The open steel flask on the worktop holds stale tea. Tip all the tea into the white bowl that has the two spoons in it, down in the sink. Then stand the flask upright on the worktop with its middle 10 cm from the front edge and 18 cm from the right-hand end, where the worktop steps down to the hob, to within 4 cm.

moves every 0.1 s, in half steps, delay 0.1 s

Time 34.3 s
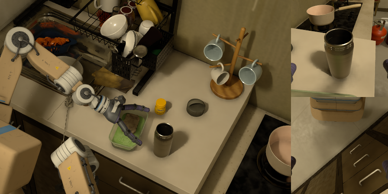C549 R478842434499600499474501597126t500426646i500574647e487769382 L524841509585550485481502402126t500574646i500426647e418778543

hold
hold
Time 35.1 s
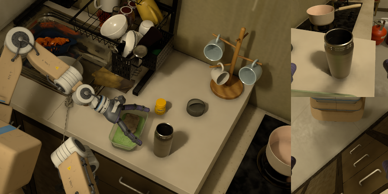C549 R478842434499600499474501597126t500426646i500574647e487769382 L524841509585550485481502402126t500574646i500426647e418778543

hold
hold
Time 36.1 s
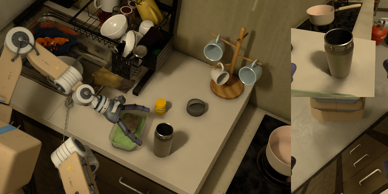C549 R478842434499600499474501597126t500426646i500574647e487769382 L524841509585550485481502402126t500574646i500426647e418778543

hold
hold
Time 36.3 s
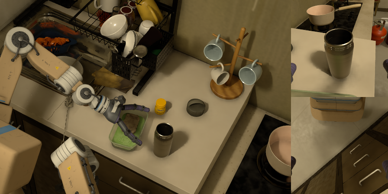C549 R478842434499600499474501597126t500426646i500574647e487769382 L524841509585550485481502402126t500574646i500426647e418778543

hold
hold
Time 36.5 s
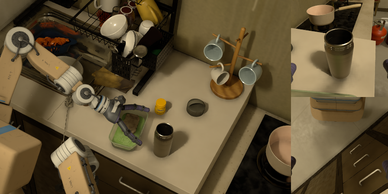C549 R478842434499600499474501597126t500426646i500574647e487769382 L524841509585550485481502402126t500574646i500426647e418778543

hold
hold
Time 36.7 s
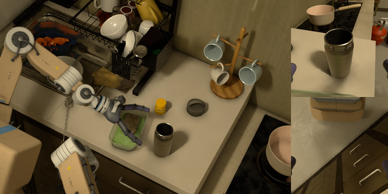C549 R478842434499600499474501597126t500426646i500574647e487769382 L524841509585550485481502402126t500574646i500426647e418778543

hold
hold
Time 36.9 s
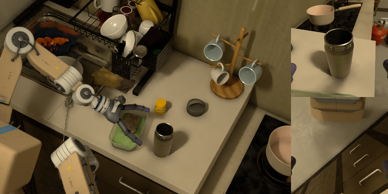C549 R478842434499600499474501597126t500426646i500574647e487769382 L524841509585550485481502402126t500574646i500426647e418778543

hold
hold
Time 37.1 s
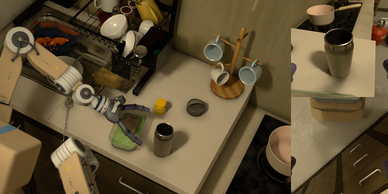C549 R478842434499600499474501597126t500426646i500574647e487769382 L524841509585550485481502402126t500574646i500426647e418778543

hold
hold
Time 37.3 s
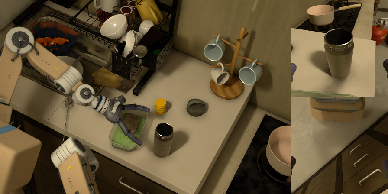C549 R478842434499600499474501597126t500426646i500574647e487769382 L524841509585550485481502402126t500574646i500426647e418778543

hold
hold
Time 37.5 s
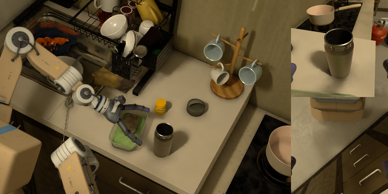C549 R478842434499600499474501597126t500426646i500574647e487769382 L524841509585550485481502402126t500574646i500426647e418778543

hold
hold
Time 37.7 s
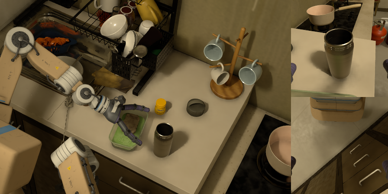C549 R478842434499600499474501597126t500426646i500574647e487769382 L524841509585550485481502402126t500574646i500426647e418778543

hold
hold
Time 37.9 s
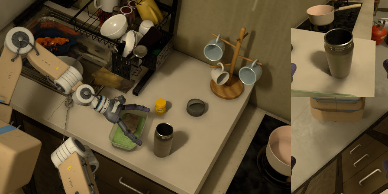C549 R478842434499600499474501597126t500426646i500574647e487769382 L524841509585550485481502402126t500574646i500426647e418778543

hold
hold
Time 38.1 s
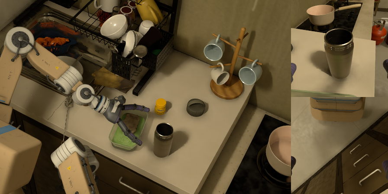C549 R478842434499600499474501597126t500426646i500574647e487769382 L524841509585550485481502402126t500574646i500426647e418778543

hold
hold
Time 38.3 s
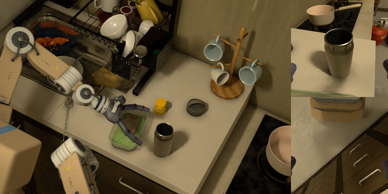C549 R478842434499600499474501597126t500426646i500574647e487769382 L524841509585550485481502402126t500574646i500426647e418778543

hold
hold
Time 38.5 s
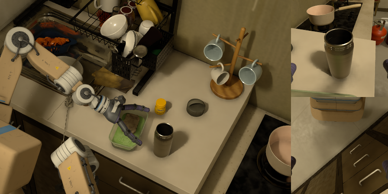C549 R478842434499600499474501597126t500426646i500574647e487769382 L524841509585550485481502402126t500574646i500426647e418778543

hold
hold
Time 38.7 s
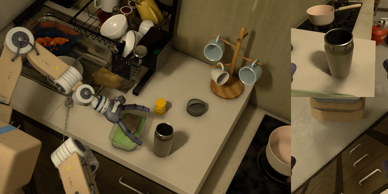C549 R478842434499600499474501597126t500426646i500574647e487769382 L524841509585550485481502402126t500574646i500426647e418778543

done
